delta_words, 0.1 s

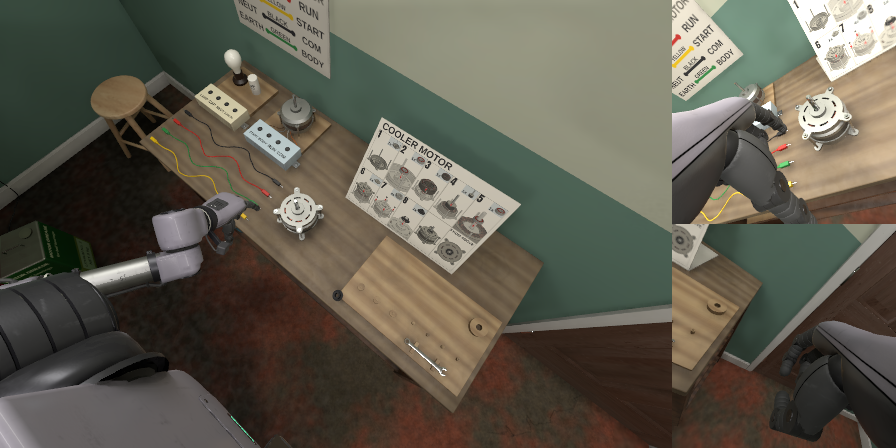R 383 754 -244, 0 100 0, 75 0 66, 8, tips 15 30 109, 22 63 110, 5 43 74, -11 40 66, -27 38 59. L -249 754 298, 0 100 1, -46 0 -89, 70, tips 15 12 123, 26 -102 125, 5 -44 74, -11 -40 66, -27 -38 60. Base. Head 40 69. Camera 949, 0 93 36, 100 0 0

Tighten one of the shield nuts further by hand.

R right 2 up 1 near 2 tipaway 0 open 1t500500500i500500500m500500500r500500500l500500500 L right 11 down 18 away 12 ccw 20 close 14t500490501i499513501m500500500r500500500l500500499 B500500500
